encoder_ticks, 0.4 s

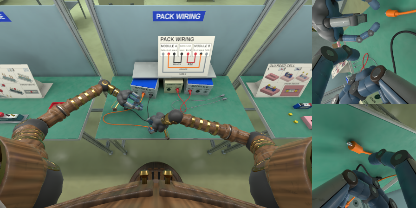R joints 61 47 -121 126 36 -63 5, 457 37 72, 19 51 -84, 28 79 54, 0, tips 0 34 114, 25 0 179, 0 -8 139, -25 0 179. L joints 62 58 -101 92 121 -72 -51, 558 112 165, -31 -83 -46, -47 55 -69, 0, tips 0 -35 114, 25 0 179, 0 8 139, -25 0 179. Torso joints 495. Base. Head 0 56. Camera 107 1 877, 56 0 -83, 0 -100 0
2745,2581,676,3480,2459,1331,2101,0,0,34,114,25,0,179,0,-8,139,-25,0,179,2755,2709,896,3096,3428,1224,1465,0,0,-35,114,25,0,179,0,8,139,-25,0,179,495,0,0,2048,2049,2686

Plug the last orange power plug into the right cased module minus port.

2760,2559,648,3460,2417,1344,2121,0,0,34,121,25,-1,179,0,-16,127,-25,-1,179,2756,2709,895,3097,3427,1225,1466,0,0,-35,121,24,0,179,0,15,127,-25,0,180,495,0,0,2048,2048,2686
